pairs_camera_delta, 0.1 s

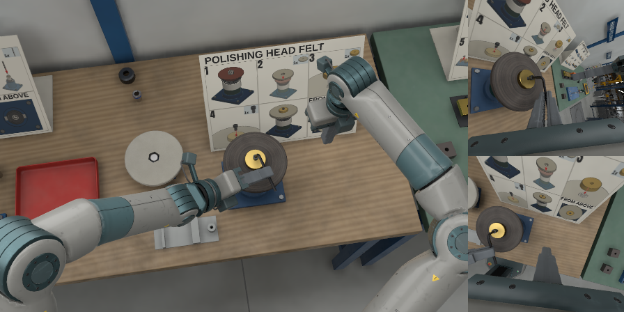R 217 -44 1157, 0 37 93, 96 -25 10, 0. L 73 41 1166, 73 -23 65, 55 -38 -75, 5. Base. Camera 1313, 0 -37 -93

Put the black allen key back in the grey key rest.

R: position x=+0 y=+0 z=+0 | L: position x=+1 y=-2 z=-7 rotation rx=+0.4 ry=+0.0 rz=+0.0 grip=-5 | base forward=+0 left=+0 turn_left=+0.0
